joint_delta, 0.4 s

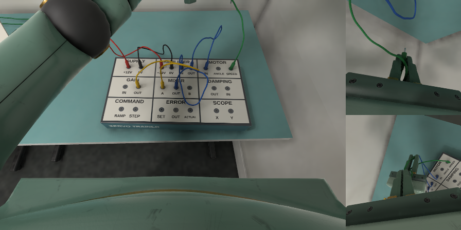R joints 110 22 -66 78 112 -130 -31, 660 -149 366, 47 -6 -88, -73 -59 -35, 2. L joints 94 -13 -59 37 95 -67 -6, 687 -173 241, 31 -67 -67, 91 42 0, 11. Torso joints 221. Base. Head 0 66. Camera 178 0 501, 40 0 -91, 0 -100 0

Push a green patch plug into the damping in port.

R512509469520528479559498 L484526483576483493555489
